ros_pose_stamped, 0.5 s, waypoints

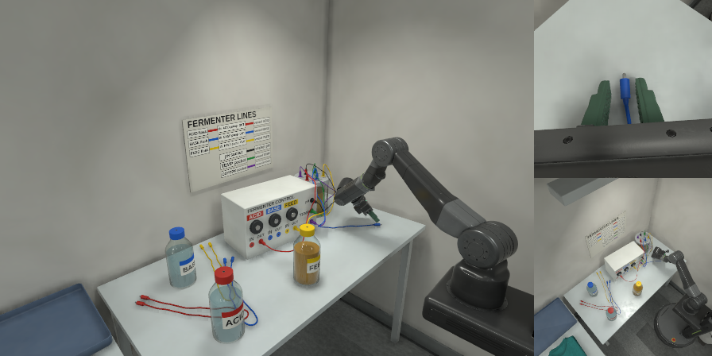R 581 -308 804, -46 -49 -74, -73 68 0, 27. Base. Camera -115 1044 1537, 70 -64 -33, -68 -73 -3
pose: {position: {x: 0.5808, y: -0.3085, z: 0.8042}, orientation: {x: 0.370, y: -0.857, z: 0.144, w: 0.329}}
gripper: {position: 0.0273}
base: {forward: 0.0000, left: 0.0000, turn_left: 0.000}

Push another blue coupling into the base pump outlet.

pose: {position: {x: 0.5750, y: -0.3142, z: 0.7787}, orientation: {x: 0.370, y: -0.857, z: 0.144, w: 0.329}}
base: {forward: 0.0000, left: -0.0001, turn_left: 0.000}
